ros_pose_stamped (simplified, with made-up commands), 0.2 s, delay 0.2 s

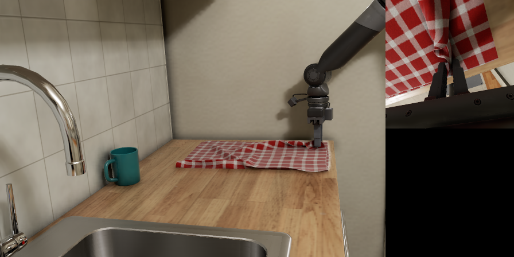R 481 -142 24, 0 0 -100, -17 -99 0, 13. Camera 463 1170 369, 32 -93 -21, -95 -31 -7
pose: {position: {x: 0.4805, y: -0.1423, z: 0.0243}, orientation: {x: -0.996, y: 0.085, z: -0.001, w: 0.001}}
gripper: {position: 0.0126}

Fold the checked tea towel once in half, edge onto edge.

pose: {position: {x: 0.4968, y: -0.1279, z: 0.0517}, orientation: {x: -0.997, y: 0.072, z: -0.002, w: -0.024}}
